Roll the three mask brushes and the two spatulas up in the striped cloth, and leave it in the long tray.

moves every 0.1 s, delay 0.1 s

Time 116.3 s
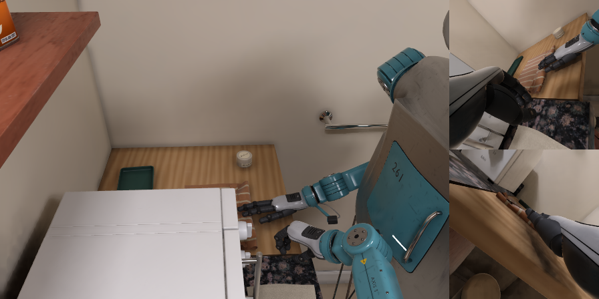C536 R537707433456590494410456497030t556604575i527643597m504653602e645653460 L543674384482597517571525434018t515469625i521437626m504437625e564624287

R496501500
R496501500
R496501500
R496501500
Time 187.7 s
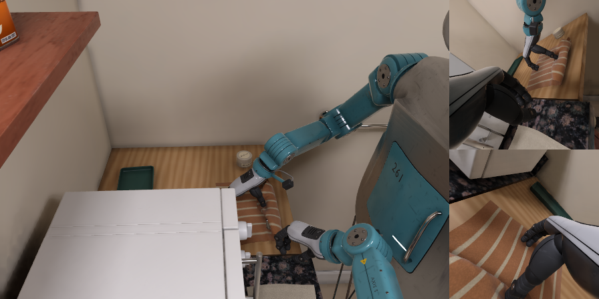C536 R518693437504600500401504488086t505485621i521586626m504586625e596650487 L543674384482597517571525434018t515469625i521437626m504437625e564624287

hold
hold
hold
hold
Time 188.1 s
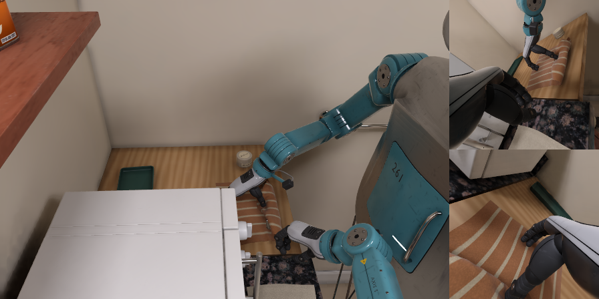C536 R518693437504600500401504488086t505485621i521586626m504586625e596650487 L543674384482597517571525434018t515469625i521437626m504437625e564624287

hold
hold
hold
hold
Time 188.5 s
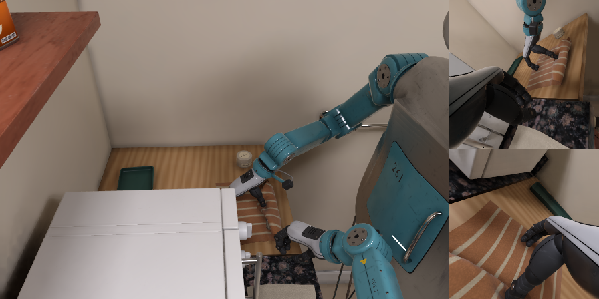C536 R518693437504600500401504488086t505485621i521586626m504586625e596650487 L543674384482597517571525434018t515469625i521437626m504437625e564624287

hold
hold
hold
hold
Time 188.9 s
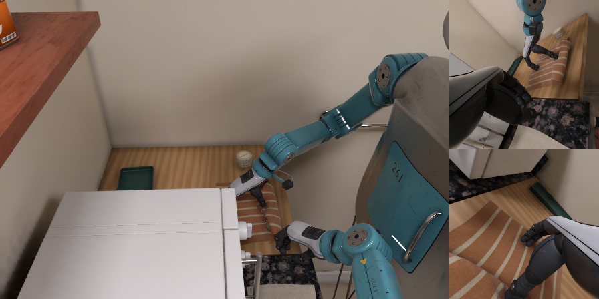C536 R518693437504600500401504488086t505485621i521586626m504586625e596650487 L543674384482597517571525434018t515469625i521437626m504437625e564624287

hold
hold
hold
R499499501 L497500503500498499500t500504500i500496500m500496500
R498495501 L494500506499495499500
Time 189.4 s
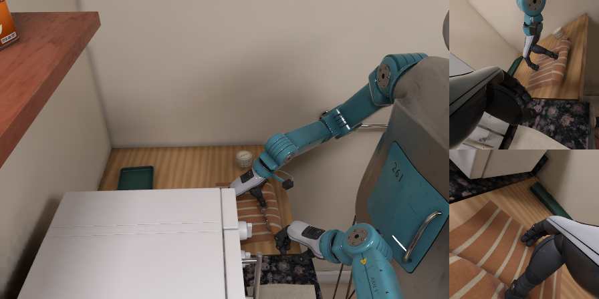C536 R518693437504600500401504488086t505485621i521586626m504586625e596650487 L543674384482597517571525434018t515469625i521437626m504437625e564624287

R495491501 L490499509498492498500t500504500
R494488502 L487499513498490497500
R500501500 L501500500500500500500
hold
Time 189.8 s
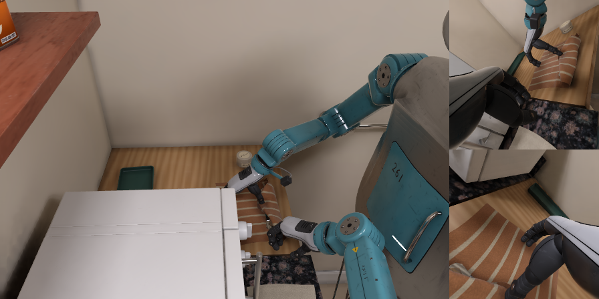C536 R516690437504600500401504488086t505486621i521586626m504587626e594649488 L539674387483598513578522441026t515474625i521433626m504433625e561626293

hold
L500500500
hold
hold
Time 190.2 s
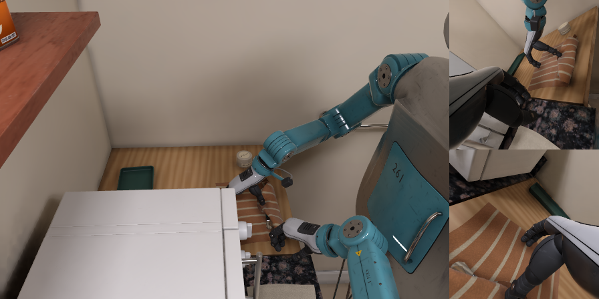C536 R517692437504600500401504488086t505486621i521586626m504587626e595650487 L541674386482597515575523439026t515474625i521433626m504433625e562626291

L500500499
hold
hold
hold
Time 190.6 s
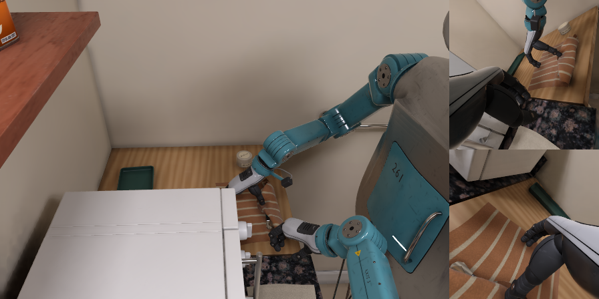C536 R517692437504600500401504488086t505486621i521586626m504587626e595650487 L541674386482597515575523439026t515474625i521433626m504433625e562626290

hold
hold
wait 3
R499495500t510512504i500497500m500495500 L496500504500497499500
R496490501t510518504i500491500m500490500 L491499509499493498500
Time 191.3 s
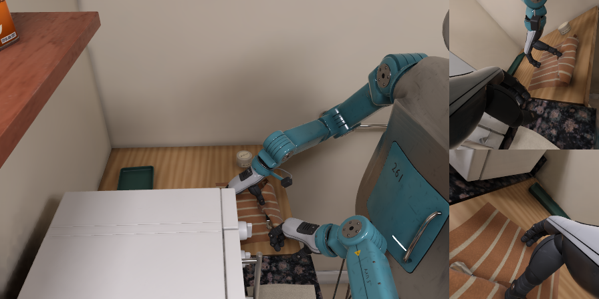C536 R517692437504600500401504488085t505486621i521586626m504587626e595650487 L541674386482597515576523439026t515474625i521433626m504433625e562626290

R493486505t508518503i500489500m500488500 L486499515498489497500
R491484510t503512501i500489500m500487500 L482500519497486496500
R489486515500501501500t501510500i500489500m500494500 L479500521497484496500e488502539
R489490518t500509500i500494500m500494500 L478499521497483496500
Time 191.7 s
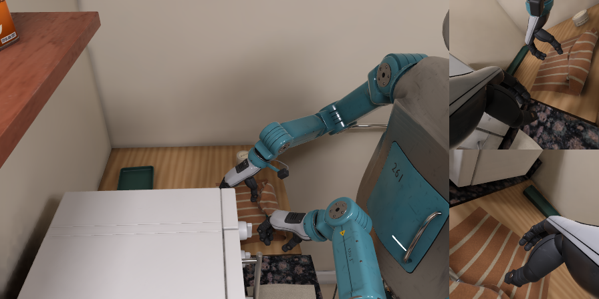C536 R514686440504600500401504488052t515506625i521574626m504572626e592648489 L534674392486599509586517452026t515474625i521433626m504433625e559628301

R489493519500501500500t500509500i500495500 L478500520497484496500
R489495520499502501500t500510500 L479503518498484496500
R488496520t500512500 L477507517499484496500
R488497520500501501500t500502499i500498499m500498499 L476510516499484496500
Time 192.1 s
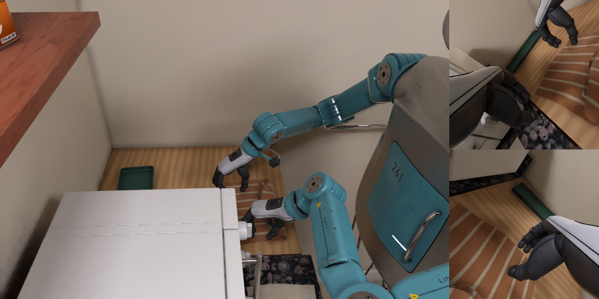C536 R509683448503600499401503490036t515517625i521568626m504568626e591644492 L525675400491600502596510474026t515474625i521433626m504433625e556629317

R489498521500502501500t501507498i500495498m500497498 L475512515499484496500
R490500521t500505500i500501500m499500500 L475513515500485496500
R492503519500502500500t500508499i500498500m500499500 L478513512500487497500
R493505515500502501500t501512498i500494499m500497500 L483511509500489498500
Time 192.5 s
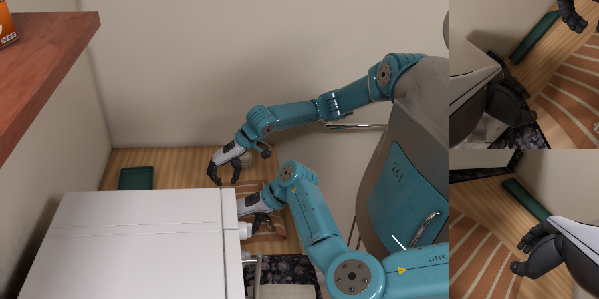C536 R505682457502600499400502492026t515525624i521566625m504567625e591641495 L515680407498600500600502497026t515474625i521433626m504433625e557630332

R495505510500502501500t499500500i500502500m500501500 L487508507500492499500
R497503507t500497501 L490506506500495499500
R498502504 L494503503500497500500
L498501501
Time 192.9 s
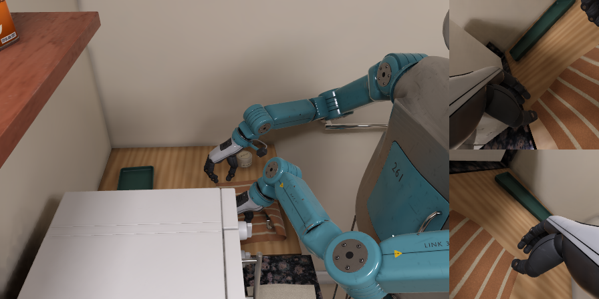C536 R503684461501600499400501494025t515527624i521567625m504567625e591640496 L510684410500600499600500507026t515474625i521433626m504433625e559629342

Rt500499500
hold
hold
R501504500 L500503501e498498500
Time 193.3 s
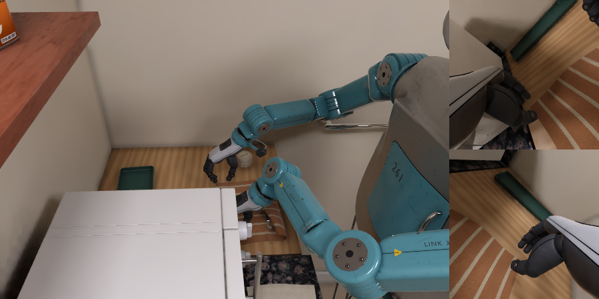C536 R503684461501600499400501494027t515526624i521568625m504568625e591640496 L510684410500600499600500508026t515474625i521433626m504433625e559629343

R502508500 L500508502
R503513501 L499512503501499499500
R502516501501500500500 L499515504
R502515501 L499514504
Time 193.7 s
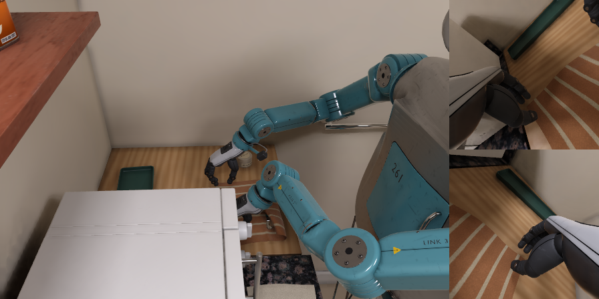C536 R504688461501600499400501495027t515526624i521568625m504568625e592641496 L510688411501600500600499509026t515474625i521433626m504433625e559629344

R502512501 L499512503
R502509500 L499509502
R501507500 L499506502500499500500
R500504500
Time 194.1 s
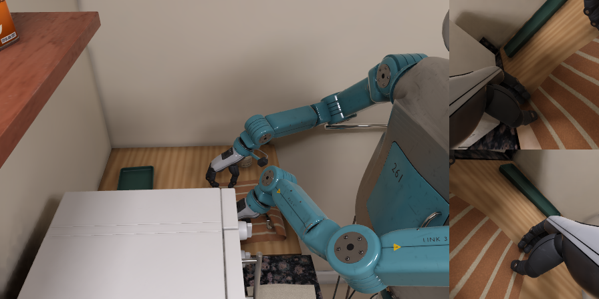C536 R504693461501600500400501494027t515526624i521568625m504568625e593643495 L509692412501600500600499509026t515474625i521433626m504433625e561631347

hold
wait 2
L500501500
R500502500 L500502500
R500503500 L500503500
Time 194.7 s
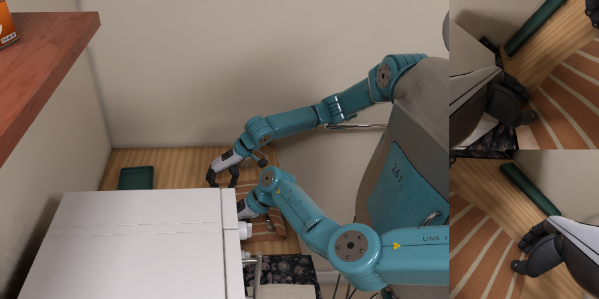C536 R504694461501600500400501494027t515526624i521568625m504568625e594643494 L509693412501600500600499510026t515474625i521433626m504433625e562631348

R500504500 L501504500
R500505500 L501504500
hold
Ri500501501m500500501 L500504500
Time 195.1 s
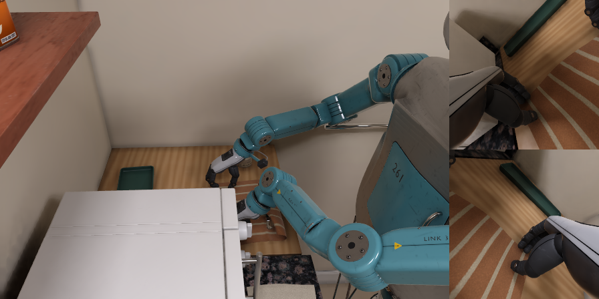C536 R504694461501600500400501495027t515526624i521567625m504568625e594644494 L509693412500600500600500510026t515474625i521432626m504433625e562631348

Li500500499
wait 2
Ri500502501
Ri500503501m500501501
Rt500504500i500497500m500496500 Lt500496500i500501501m500503501
R501504501t500505500i500495500m500495500 Lt500495500i500502501m500504501
Ri500495500m500495500 Lt500494500i500503501m500504501
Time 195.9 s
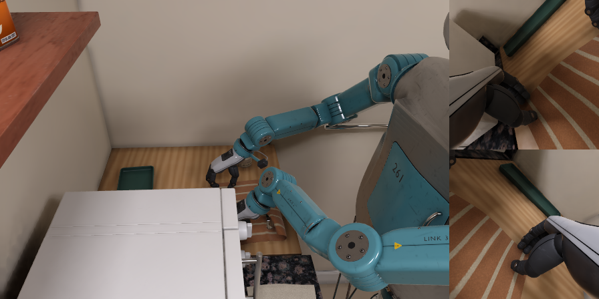C536 R504694461500600500400500494023t515527624i521565625m504565625e594644494 L509693412501600500600499510024t515473625i521433625m504434625e562631348

Rt500504500i500495500m500495500 Lt500495500i500505500m500505500
Rt500504500i500495500m500495500 Lt500495500i500506500m500505500
Rt500504500i500495500m500495500 Lt500495500i500506500m500506500
Rt500504500i500494500m500495500 L501503500t500494500i500506500m500505500
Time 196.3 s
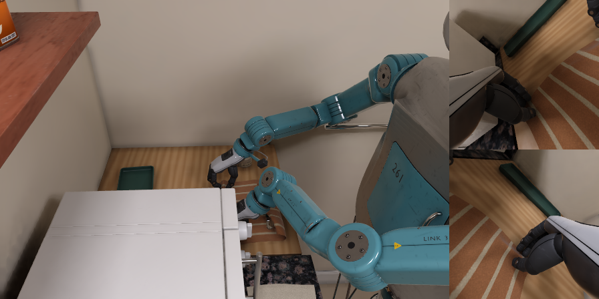C536 R504694461500600500400500494012t515532624i521559626m504558625e594644494 L509693412500600500600500510013t515467625i521438626m504440625e562631348

R501505500t500504500i500494500m500495500 Lt500494500i500506500m500505500
Rt500505500i500494500m500495500 Lt500494500i500506500m500505500
Rt500505500i500494500m500495500 L500504499t500493500i500506500m500505500
R501504500t500505500i500494499m500495500 Lt500491499i500507499m500506500
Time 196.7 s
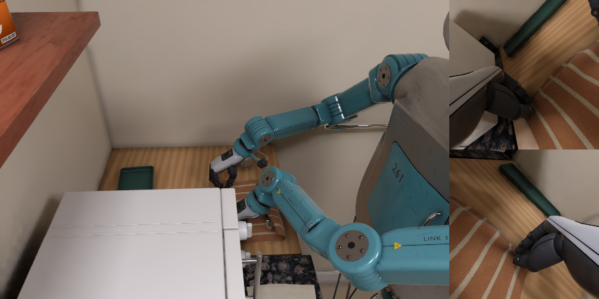C536 R504694461500600500400500495001t515536624i521552626m504552625e594644494 L510693412501600500600499510002t515463625i521445626m504447626e562631348

Rt500505500m500495500 L499504499t500491499i500507499m500506500
Rt500502500i500497499m500499500 Lt501494498i500503499m500501499
R501505501t500507498i499493498m500498499 L499503499t501489496i500506498m500502498
R501505501t501511496i499490496m500496498 Lt502483495i499508497m500505498
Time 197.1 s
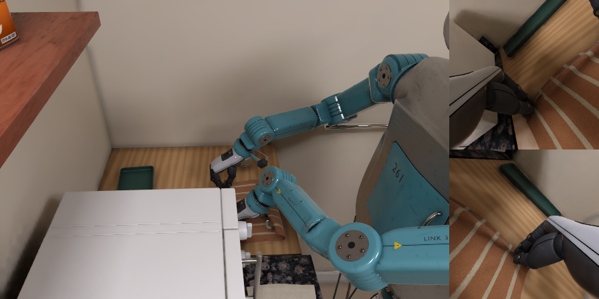C536 R504694461501600500400501494000t515538625i521551626m504549626e593644494 L510693412501600500600499510000t514460626i521452625m504450626e562631348

R501504501t501513496 L499503499
Rm501496498
Ri499492497 Lt502484495
Lm501505498
hold
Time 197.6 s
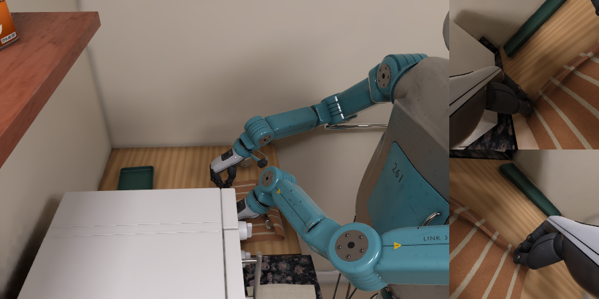C536 R504694461501600500400501494000t516538625i522549625m504548625e593643494 L509693412501600500600499510000t514459626i521452625m503451626e562631348

hold
R501502501t501515495i498490496m500495498 L500502499t503481494i499509496m501506497
R502499501t502522491i497485493m500493496 L501500500t504474490i499514494m501508496
R503496501t502526489i497483492m500492495 L502497500500501500500t504470488i498516492m501509495
R503491501 L503493500
R505487501 L504490499
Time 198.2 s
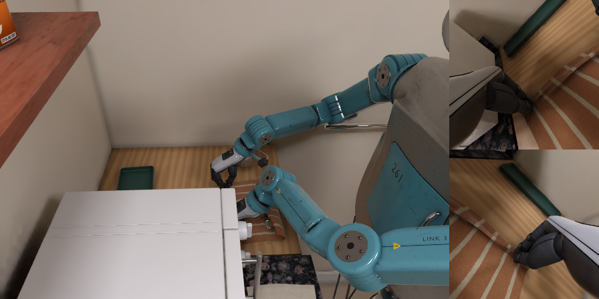C536 R505693462501600500400501494000t515539625i521549625m503547625e594643495 L510693412501600500600499509000t513457625i520451625m504452626e562631347

R506485501i498482491m502494497 L505488499
R507486501500501500500 L505487500
R509487501 L506488501500501500500
R510488501500500500500 L508489501t501501500i498499500m499496500
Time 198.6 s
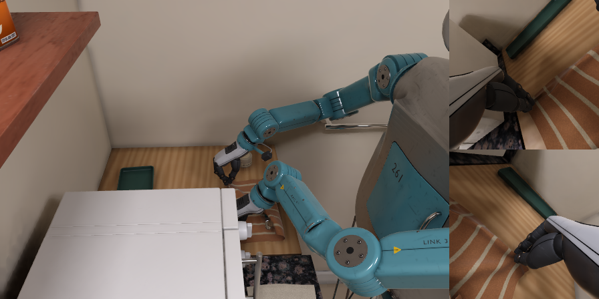C536 R507687462501600500400501495000t515540625i522549625m503547625e595641497 L512688412500600500600500509000t514454625i523451625m505453625e561630345

R512489501i497482492 L510490500499501500500t501503500i498499500
R513490500 L511491501500501500500
R514491501500499500500 L512492501500501500500
R514493501t503526489 L512492500500501500500t502488496i499508497m501503499
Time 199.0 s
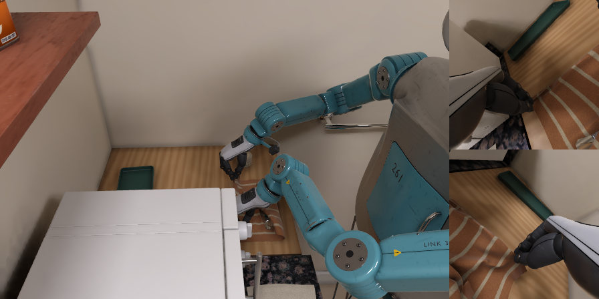C536 R512682462501600500400501495000t515539625i521549625m503546625e599638501 L516683412500600500600500507000t514457625i521449626m504450625e560630343

R514494501m502493496 L512492500t503484494i499510496m501505498
R515496501500499499500 L512493501500501500500t503485494
R516496501 L512494503500502499500t503489496i499507497m500503498e499497499
R516497502 L512496503t503489496i499508497m500504498e499497500
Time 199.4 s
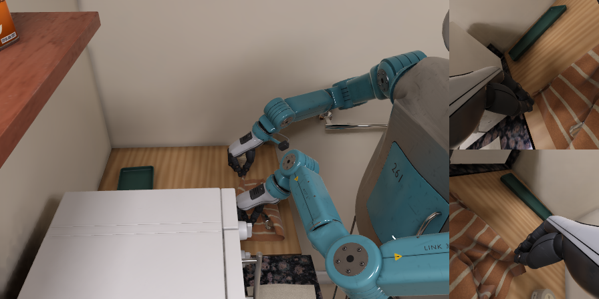C536 R518680463501600500400501494000t515539625i521550625m504547625e604634504 L521680412500600500600500506000t514456624i522450625m505450625e560631341

R516498502 L512496502t503487495i499509497
R516498501 L513497502500501500500t503486495i499509496m500504498
R517498501 L513498502t502490496i498507497m500503498
R517499502 L513499502t502491497i498505498m500503499
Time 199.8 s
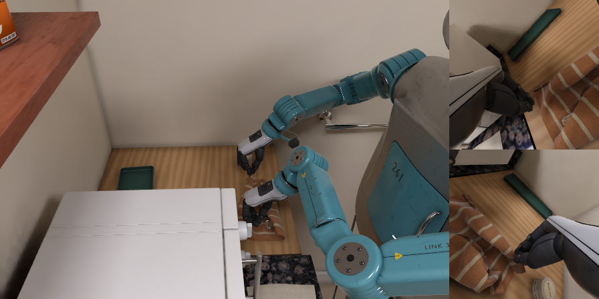C536 R525678463501600500400501493000t515539625i521549625m505547625e610631506 L526678413500600500600500504000t514456624i522450625m504450625e560630341

R517499502 L514499502t503488495i498508497m501504498
R516500502 L514500501t503486495i499509496
R515502501 L514500501500501500500t503489496i500508497m500503498
R515504501 L514502501t503487495i500509496m500504498
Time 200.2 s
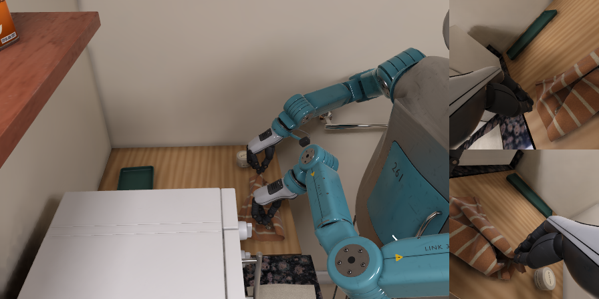C536 R532678464501600500400501493000t515539625i521549625m505547625e617629506 L532678414500600500600500503000t513456624i521450625m505450625e561632341

R515505501 L514503501500501500500t503485494i499509496
R515506501 L513505501
R515506501 L512507501499501500500t503485494i498510496m500505498
R512506501 L510508501t504484494
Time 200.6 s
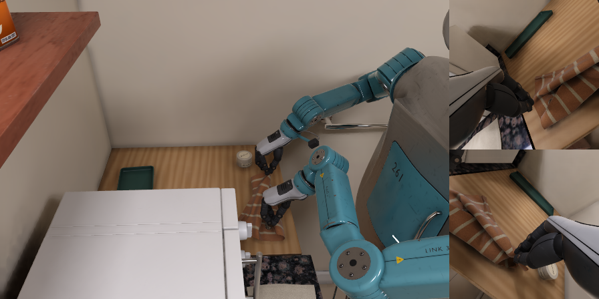C536 R539680464501600500400501493000t515539625i521549625m505547625e624629505 L538679414500600500600500502000t513455624i521450625m504450625e562634341

R510505501 L509507500500501500500t504486495i499510496
R508504500 L507505500t503490496i499507497m501503498e506508499
R506503500 L505503500t503492497i499506497e507509500
Lt503491496e504506500
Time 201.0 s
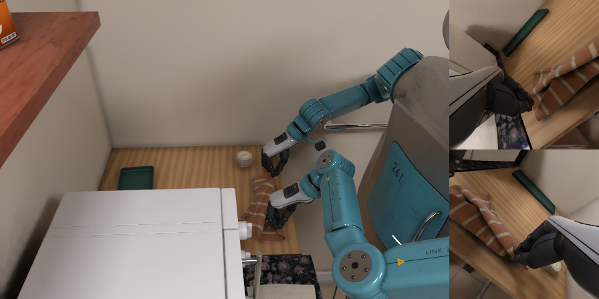C536 R543682464501600500400501493000t515539625i521549625m505547625e630628503 L542682414500600500600500501000t513455624i522450625m504450625e564637341

Lt503484494i498510496m500505498
Lt504480491i498513494m500506496
Lt504480492m501506497
Lt504486495i498510496m501505498
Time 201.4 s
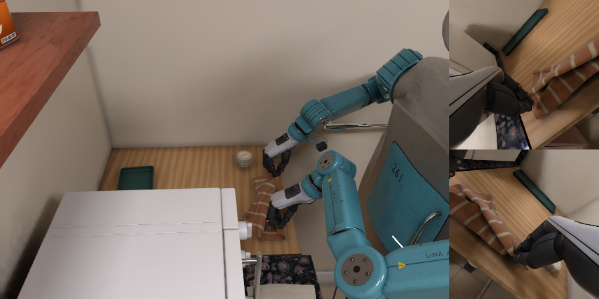C536 R544682464501600500400501493000t515539625i521549625m505547625e630628503 L542682414500600500600500501000t513455624i522450625m503450625e565638341

Lt504484493i497510495m501506497
R500500500 Lt503486494i498509496m500505497
Lt503488495i499509496
Lt504485494i499511495m501505497
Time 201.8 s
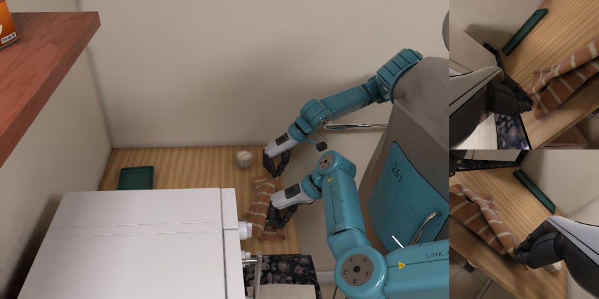C536 R544682464501600500400501493000t515539625i521549625m505547625e630628503 L542682414500600500600500501000t513455624i521450625m504450625e565638341

Lt504484493i498512495m501506497
Lt504483493
Lt504482493i499513495
Lt504485494i500512495
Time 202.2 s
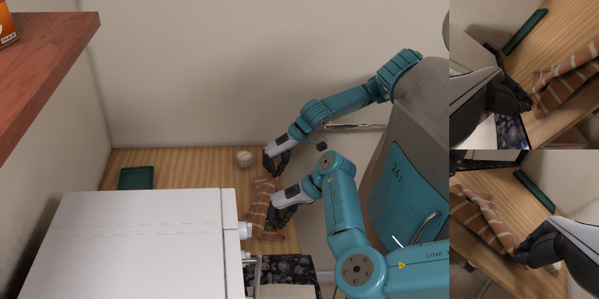C536 R544682464501600500400501493000t515539625i521549625m505547625e630628503 L542682414500600500600500501000t513454623i520450625m504450625e565638341

Lt504487495i500510496m500505498
Lt503490496i499507497m500504498
Lt503490496i498507497
Li498507497m501504498
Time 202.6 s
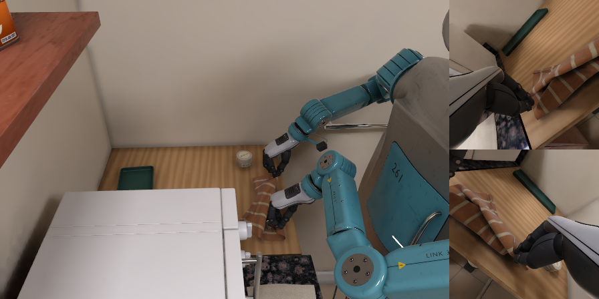C536 R544682464501600500400501493000t515539625i521549625m505547625e630628503 L542682414500600500600500501000t513454624i522450625m503450625e565638341

Lt503488496i498509497m501505498
Lt503487495i498509496
Lt503489496
Lt503493497i500506497m500503498
